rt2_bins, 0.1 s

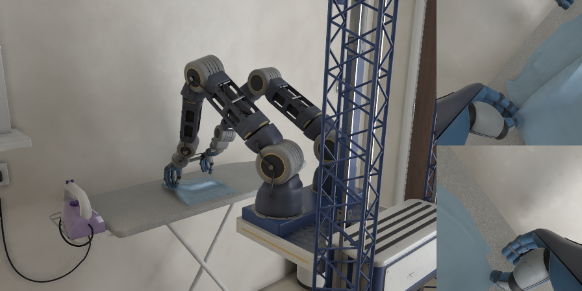R 828 -61 912, 0 0 -100, 100 5 0, 27, tips 13 19 104, 17 59 105, 3 59 105, -10 60 102. L 725 175 925, 0 0 -100, -100 -8 0, 0, tips 13 -36 102, 17 -48 104, 3 -46 105, -10 -44 102. Camera -619 1012 1498, 76 -60 -25, -62 -79 0

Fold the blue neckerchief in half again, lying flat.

0 128 128 128 128 128 128 170 128 128 128 128 128 128 128 128 128 128 128 128 128 128 128 128 128 128 255 128 128 128 128 128 128 128 128 128 128 128 128
